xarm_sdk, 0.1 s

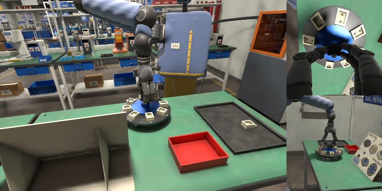R 708 -156 119, 0 0 -100, 82 57 0, 36, tips 0 -29 176, 15 29 178, -15 29 178. Camera 1352 16 473, -86 -24 -46, -25 97 -4
arm.set_servo_cartesian([708.3, -155.7, 119.4, 180.0, 0.0, 124.7])
arm.set_gripper_position(200)
arm.move_thumb(0.0, -29.2, 175.8)
arm.move_index(15.2, 29.1, 177.9)
arm.move_middle(-15.2, 29.1, 177.7)

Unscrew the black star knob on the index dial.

arm.set_servo_cartesian([708.3, -155.0, 121.0, 179.9, -0.1, 141.3])
arm.set_gripper_position(118)
arm.move_thumb(0.0, -4.1, 165.8)
arm.move_index(15.2, 7.2, 170.4)
arm.move_middle(-15.2, 7.2, 170.8)
